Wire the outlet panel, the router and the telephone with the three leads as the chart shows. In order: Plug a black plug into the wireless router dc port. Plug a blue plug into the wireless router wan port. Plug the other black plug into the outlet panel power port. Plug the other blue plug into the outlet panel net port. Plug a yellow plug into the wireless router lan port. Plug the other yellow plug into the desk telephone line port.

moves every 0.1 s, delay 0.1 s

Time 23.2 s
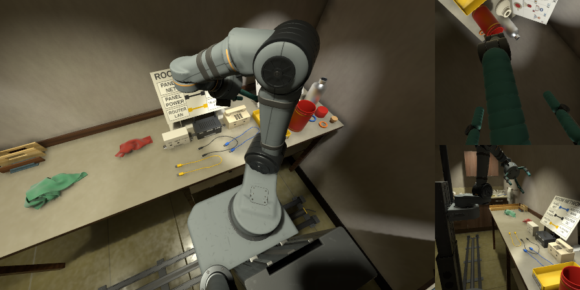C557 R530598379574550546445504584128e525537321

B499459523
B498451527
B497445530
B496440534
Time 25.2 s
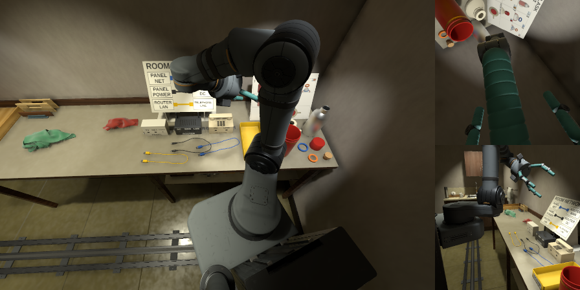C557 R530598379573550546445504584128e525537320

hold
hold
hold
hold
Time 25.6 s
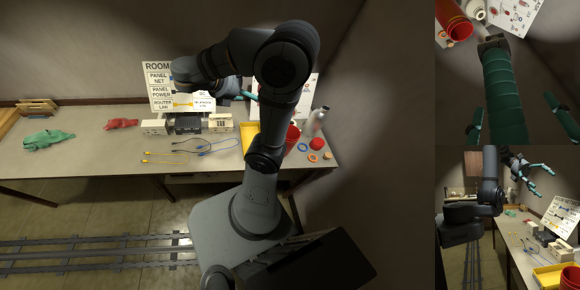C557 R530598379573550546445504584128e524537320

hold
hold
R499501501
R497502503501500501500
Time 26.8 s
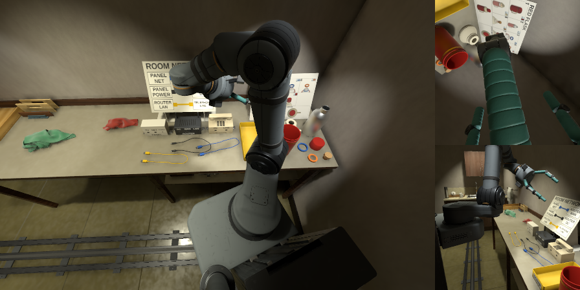C557 R519611392563555555443484580128e516539326

R473534520504498517500e489502509
R470539519503499519500
R466544516502500521500
R465547513501502523500
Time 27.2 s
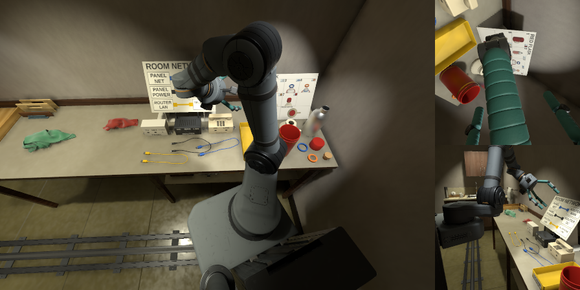C557 R506628401547566558450466579128e510542332

R464549508499504525500e488507514
R462552503497506527500e488506515
R459553498495508529500e489510517
R459552492493511529500e490512518
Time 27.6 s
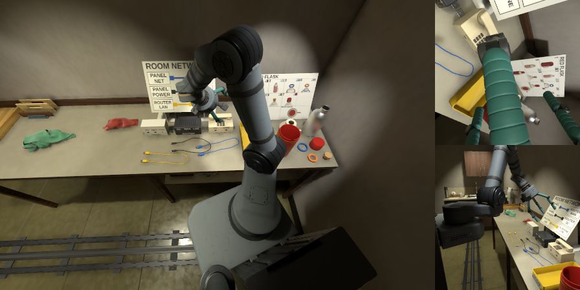C557 R490650402525582552475453585128e503546339

R460550487491513530500e492513519
R459547483488515531500e494513520
R459543479486517530500e494515520
R459538477484519529500e495515520
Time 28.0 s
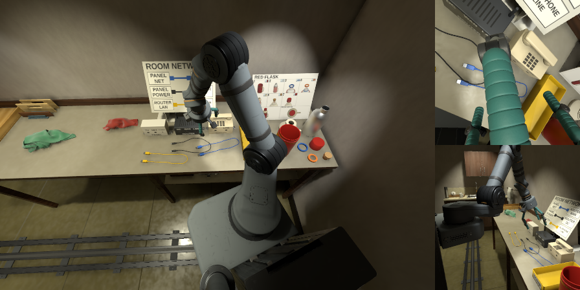C557 R472672395497593536515465592128e498553348

R460532475482521529500
R462525475481521527500e498516520
R464519475480521526500e498517521
R466515473478521524500e498518520
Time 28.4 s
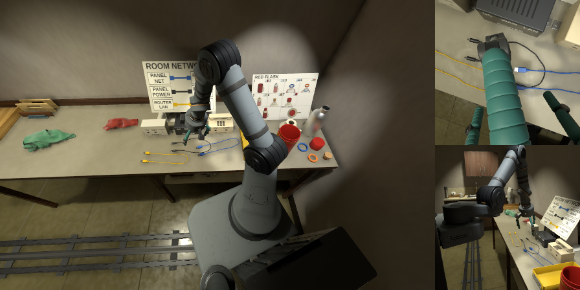C557 R456684384469594515552504585128e496560356

R468509478479520522500e499519519
R472504479479519521500
R475499482479518519500
R479496484479516517500
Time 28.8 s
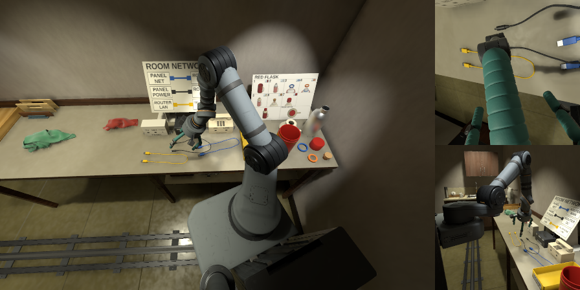C557 R443686375445583501568545559128e495568363

R481495486480514516500
R484493489482513514500
R487492491484511512500
R490492492486509510500
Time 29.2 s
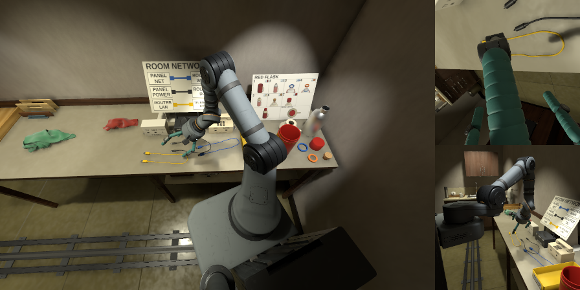C557 R436684370428569493565570529128e495574369

R492493494488507509500
R493494496490506507500
R495495498492504505500
R497496498495502504500
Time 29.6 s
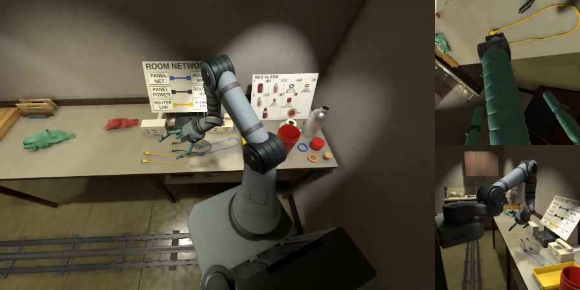C557 R433681368421561489560580510128e496577371

R499498499498501502500
hold
hold
R501503504500500500460
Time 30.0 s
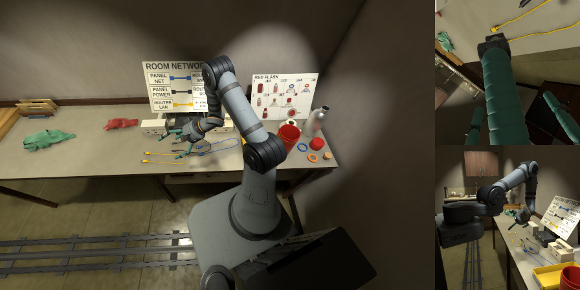C557 R433680368420559489558581508128e496578372

R503507508500500501460
R506511513499500501460
R507514517499500501460
R507516519500500502460
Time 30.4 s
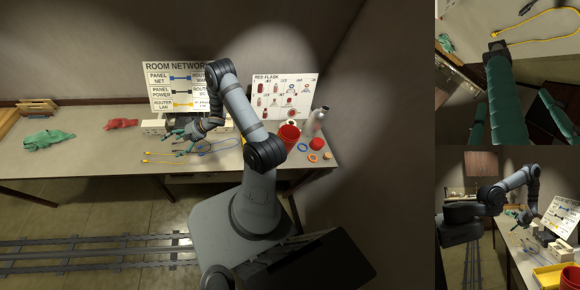C557 R435685373419558488557582508105e499583376

R507516520500500502460
R508516520500500501460
R508516520500501501460
R508517520500501501460
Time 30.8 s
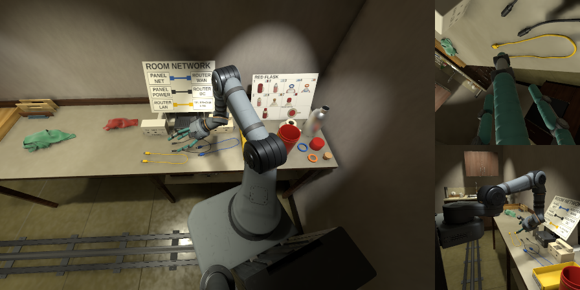C557 R438692382418555488555583507069e504593381

R507517520500500501465
R507516521500500501500
R507516521500500501500
R508517520501501501500
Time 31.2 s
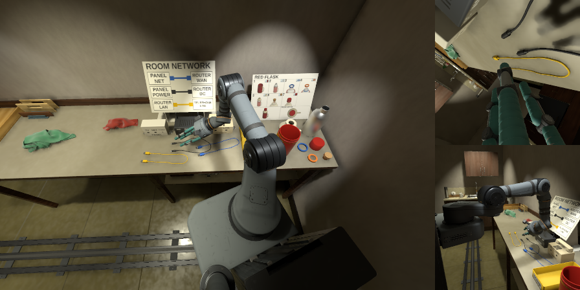C557 R441699391416553487553584507034e509603385

R508516520501501501500
R507514518500500501500
R506513515500500501500
R504510512
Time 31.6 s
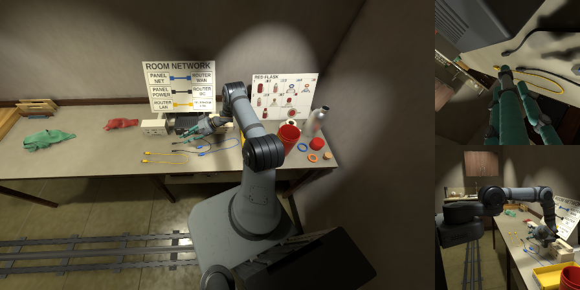C557 R444706399415552487551586507034e513613387

R502506508
R501503503
hold
hold
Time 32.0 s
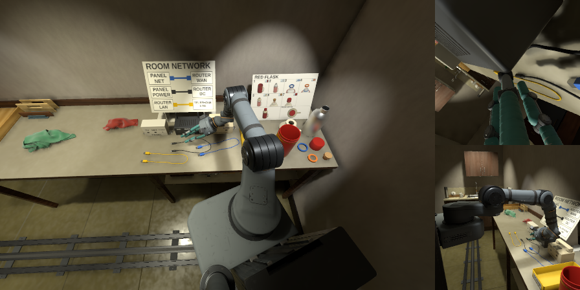C557 R444708401415552488551586507034e514615387

hold
R478503499500500501495
R458506498
R458511496500499500500
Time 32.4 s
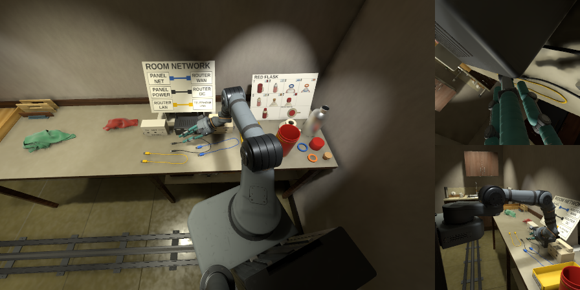C557 R435709400415551487550586507029e507618386

R471514497
R486515498500500500500
R493514499
R496511500
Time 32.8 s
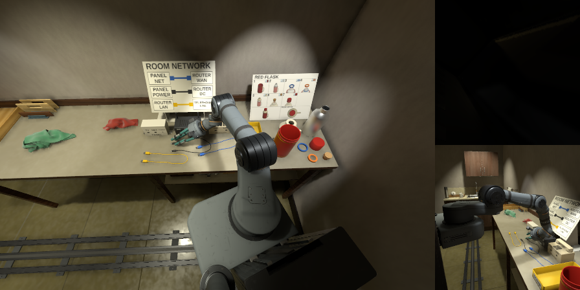C557 R427715399415551486550586507029e501625384

R497509499500500500490
R499505500
R500503500501500499472
R500503500
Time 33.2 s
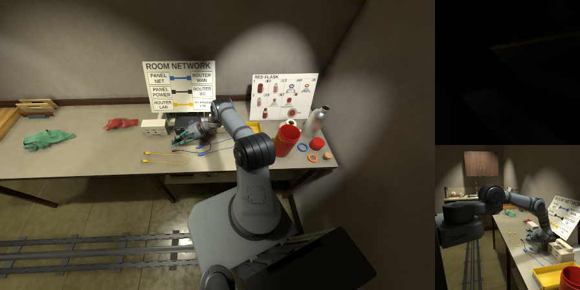C557 R427718399415551486551586508015e500628383

R500502500500500500500
hold
R500502500
hold
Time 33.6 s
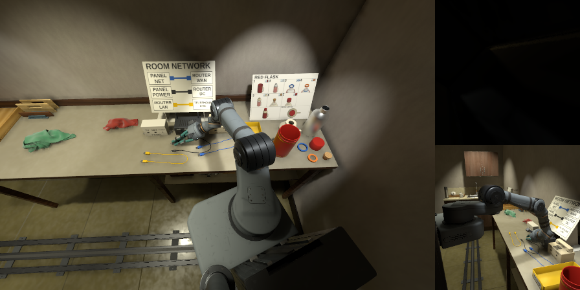C557 R426718399415551486550586508014e500628383

R500501500
R500497500
R500492500
R500486500
R500483500
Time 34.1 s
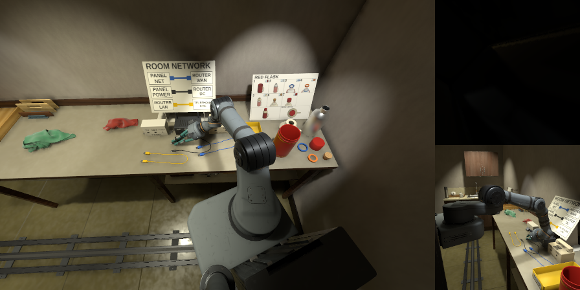C557 R427716399415551487551586508014e500624383

R500485500
R500490500
R500495499
hold
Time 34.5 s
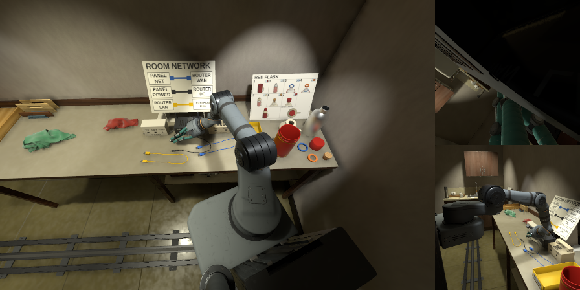C557 R427710399415551486551586508014e500619384

R500500500
hold
hold
hold
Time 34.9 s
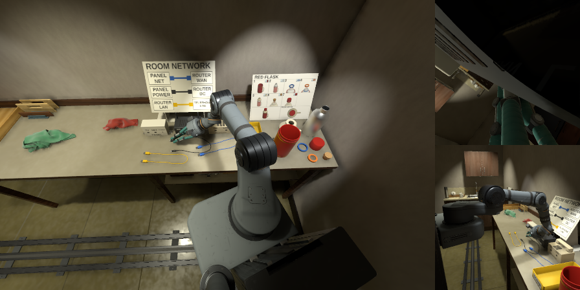C557 R427710399415551486551586508014e500619384

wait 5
R500497499500504500500
R500494498500508500500
R501491496500511500500
R501489495500514500500e495481494
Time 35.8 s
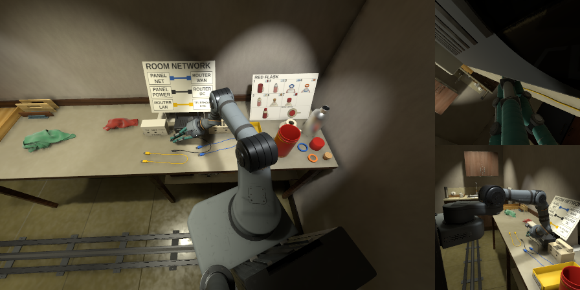C557 R427708398414551494551586504014e499614384

R501488495500516500500
R502487495500518501500
R501490497500519501500
R501495499499519500500
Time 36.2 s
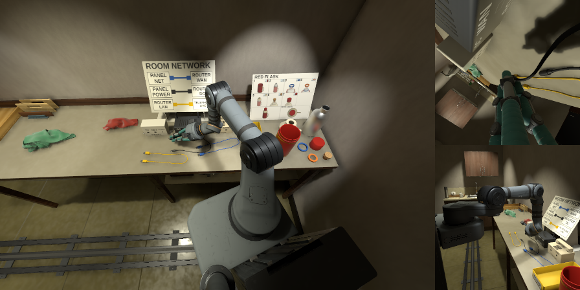C557 R428702396416551516551586491014e493605379

R501498501500519500500
R502500502500519501500
R501501502500519501500
R501501502500519500500
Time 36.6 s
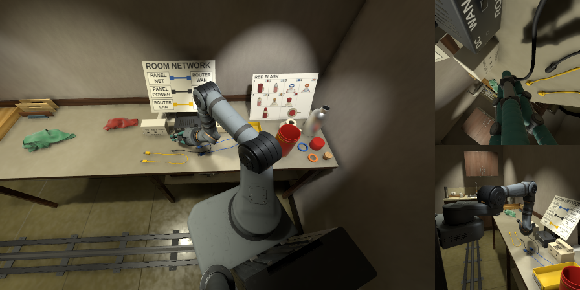C557 R429701396423552538546586476014e481604373

R501501501500520500500
R501500500500520500500
R501500498501520500500
R501500498501520501500
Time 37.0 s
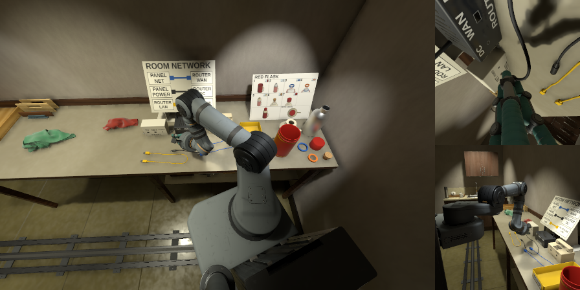C557 R430701396438553558538585464014e465605360

R502500497500520501500
R502501497500520501500
R501502497500520501500
R500504497500520500500
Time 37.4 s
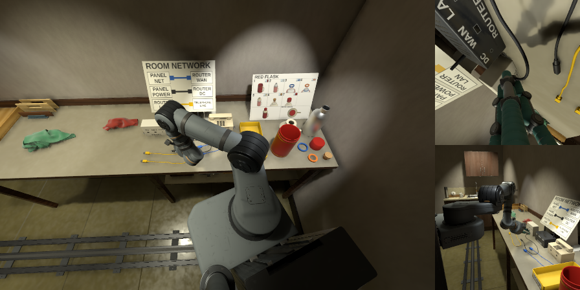C557 R432702395457552574526585455014e451606346

R501507497500520500500
R502510497500519501500
R502512497500518501500
R502512498500517501500
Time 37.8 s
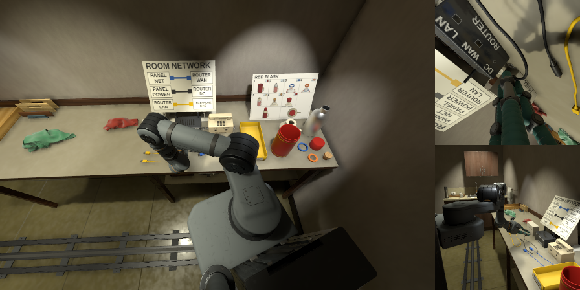C557 R434705394479552583513586450014e440608335

R500510504500513500500
R500509511499509500500
R500506513
R500503511500501501500
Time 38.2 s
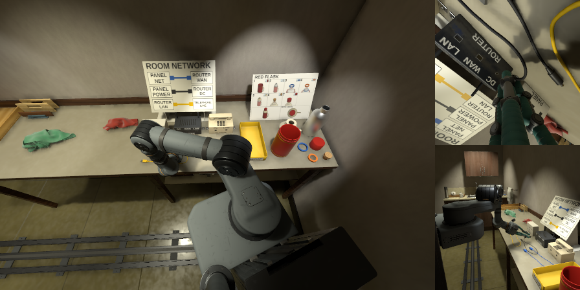C557 R434709397495552585504586448014e438611336

hold
hold
R499500500500500500500
hold
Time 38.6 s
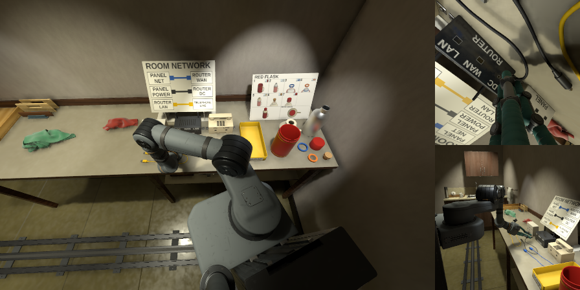C557 R434709399494552585503586448014e438612337

hold
hold
hold
hold
R499500507500501500500
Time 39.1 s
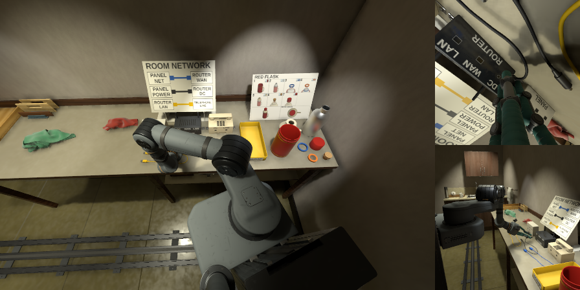C557 R434709399495552585503586448014e438612337

R498499513
R498500514
R500500513500500500500
R500500510
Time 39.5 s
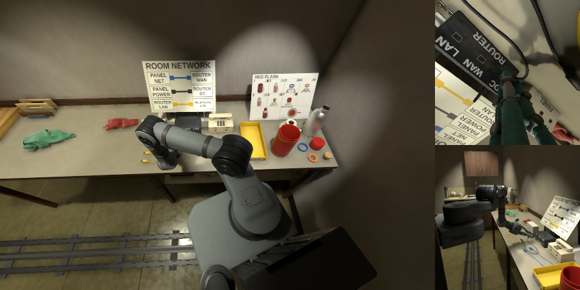C557 R433709405496552585502586448014e440612341

R500499508
R500499506
R499500505
R499500505
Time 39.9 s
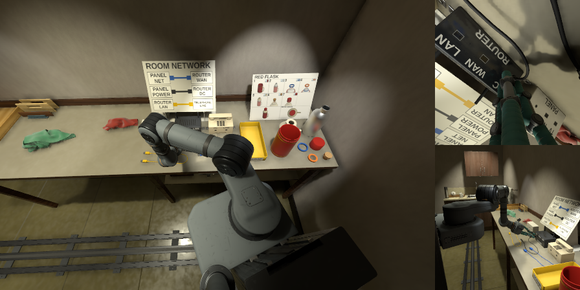C557 R433709407495552585502586448014e441612343

R500500507
R500500508
R500500508
R499500511
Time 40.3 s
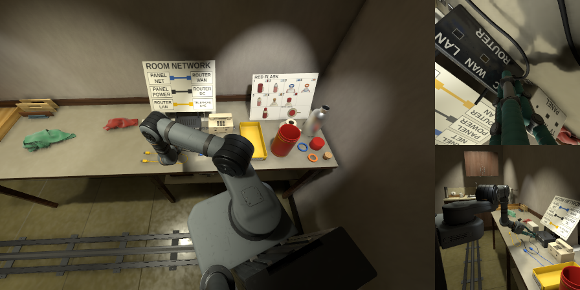C557 R433709409496553585503585448014e442612345

R499500514
R500501513
hold
hold
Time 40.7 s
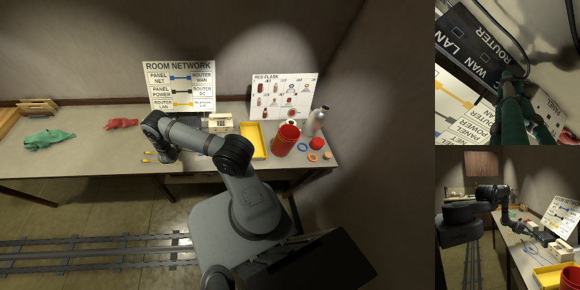C557 R432709411495553585503585447014e443611347

R500501510
R501501505
R501501500
R501501499
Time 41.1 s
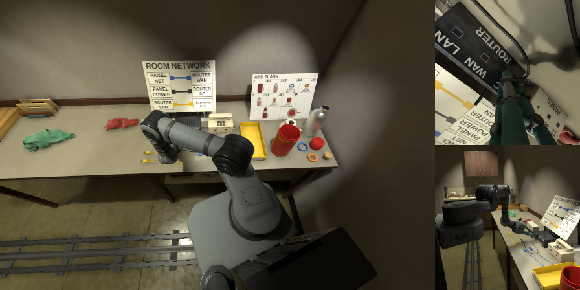C557 R432709409495552585503585448014e442612345

hold
hold
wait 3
R501500499500501500514
R501501498500501500520
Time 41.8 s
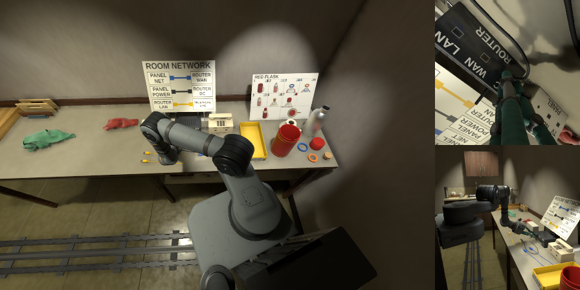C557 R432709409495551586502586449014e442612345

R501501495
R500499493
R499495489
R500491484
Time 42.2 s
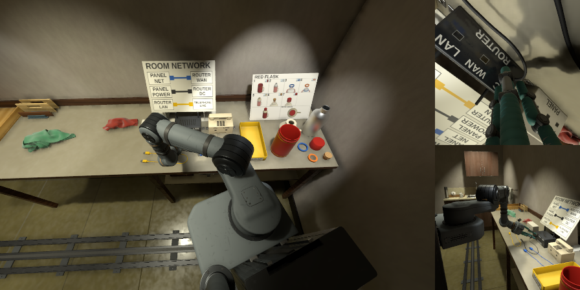C557 R433709407496551586502586449034e441611342

R500486480
R500483479
R501484483500500499500
R501488488
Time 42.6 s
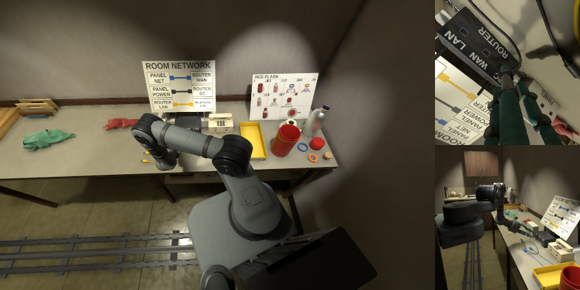C557 R433703399495552586502586448034e438604336

R500494494
hold
R500500501
hold
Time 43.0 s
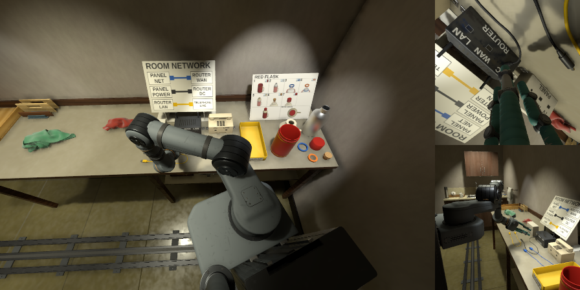C557 R433700396496552586503586448034e437603334

hold
R503500501500497500500
R506501501500493500500
R511501501500488500500
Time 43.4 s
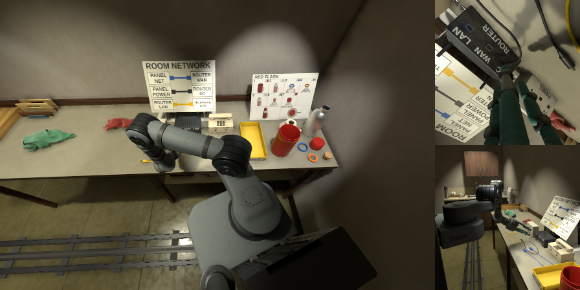C557 R434700397493551585505586449034e439603335

R514502501500485500500
R516502502499483500500
R516502502499482500500
R516503501499482500500
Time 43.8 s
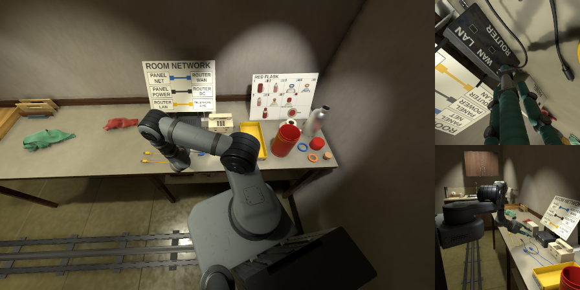C557 R440701397474552581516585451034e450605344

R516503500499482500500
R516501500500482500500
R516501501500481500500
R517501501499481500500
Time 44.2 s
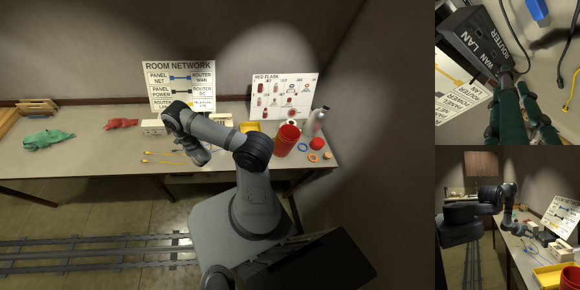C557 R447702397454553571529585456034e468607359

R518500501499482500500
R518499501500482501500
R517499500500481501500
R518499500500481500500
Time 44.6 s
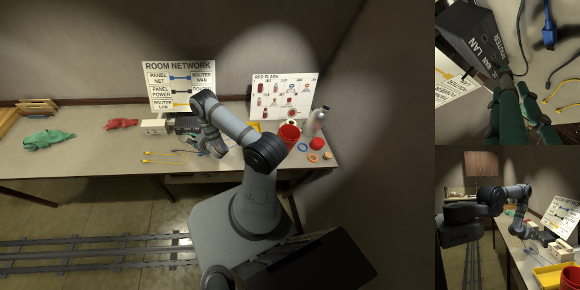C557 R455702397436553556540585465034e493607375

R518499501500481500500
R518500500499481499500
R518500499499481499500
R518499499500481499500
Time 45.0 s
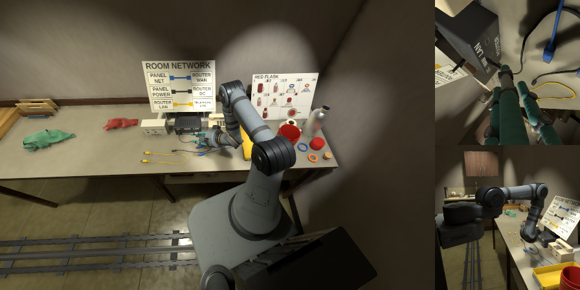C557 R461702397423553536548585477034e518604382

R519500499500481499500
R520501500500481499500
R520502501500481499500
R519504501500482499500
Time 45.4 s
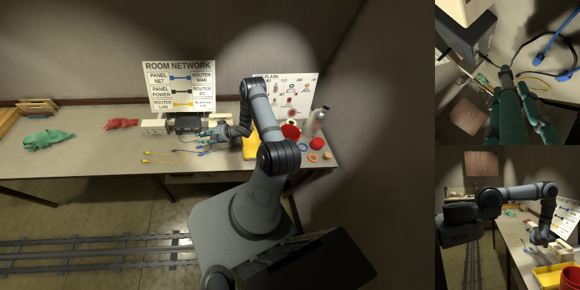C557 R469702396416553514552585491034e534603384

R519505501500482499500
R518507501500482499500
R518508501500482499500
R517508501500484498500
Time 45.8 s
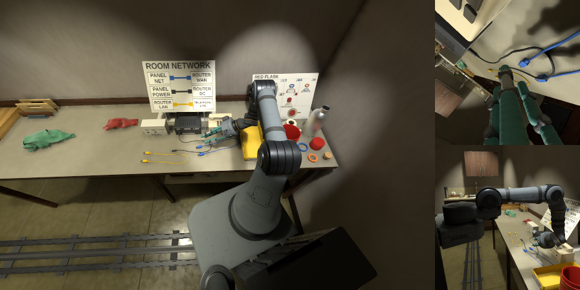C557 R478704397416554491553584506034e542610385

R515507501500486498500
R511505500500490499500
R507503500500494500500
R503501500500497500500
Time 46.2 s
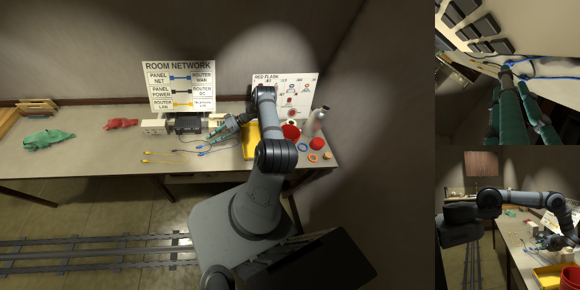C557 R484707397420555475552584516034e543616385

hold
hold
hold
R483503496501500500503
